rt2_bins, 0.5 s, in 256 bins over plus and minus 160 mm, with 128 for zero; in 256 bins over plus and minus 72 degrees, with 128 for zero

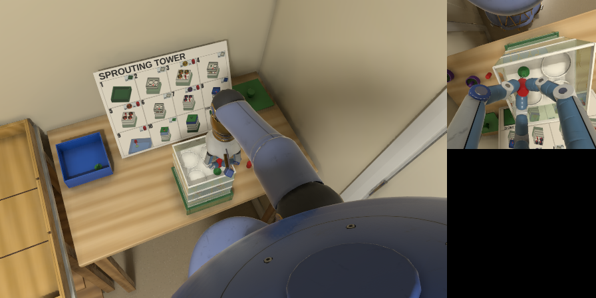R 343 4 210, 0 -1 -100, 72 69 0, 12, tips 0 -12 146, 13 8 146, -13 8 146. Base. Camera -35 242 1047, 42 -27 -86, -41 -91 9

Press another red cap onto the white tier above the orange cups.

0 128 130 122 128 128 127 254 128 128 128 127 129 128 128 128 128 128 128 128
